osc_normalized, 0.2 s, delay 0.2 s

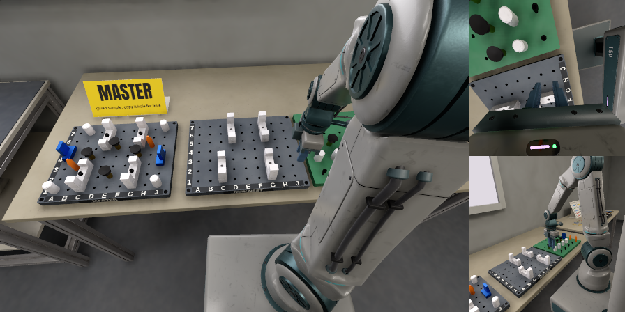R 379 -57 116, 1 1 -100, -99 15 -1, 24. Base. Head -1 54. Camera -4 149 644, 58 -1 -81, -1 -100 0

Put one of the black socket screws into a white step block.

[-0.017, -0.099, 0.001, -0.002, -0.001, 0.531, 0.57, 0.000, 0.000, 0.000, 0.000, 0.000]
